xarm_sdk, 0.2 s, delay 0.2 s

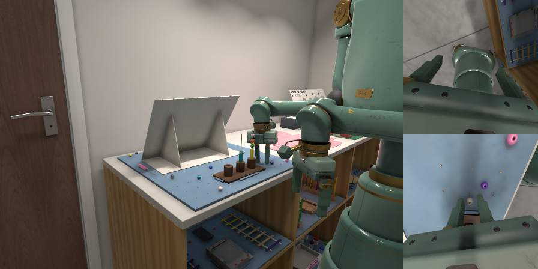R 327 -252 827, -5 7 -100, -81 58 8, 26. L 334 99 848, 0 0 -100, 0 -100 0, 110. Base. Camera 657 617 1142, -9 -97 -23, -100 10 0
right.set_servo_cartesian([327.1, -252.0, 827.1, 175.2, 1.6, -125.8])
right.set_gripper_position(204)
left.set_servo_cartesian([334.3, 99.3, 847.6, -180.0, 0.0, 0.0])
left.set_gripper_position(850)
base.move(0.0, 0.0, 0.0)

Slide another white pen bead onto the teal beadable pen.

right.set_servo_cartesian([328.0, -252.6, 826.1, 175.3, 1.7, -125.8])
right.set_gripper_position(181)
left.set_servo_cartesian([334.4, 99.4, 847.6, -180.0, 0.0, 0.0])
base.move(0.0, -0.1, 0.0)
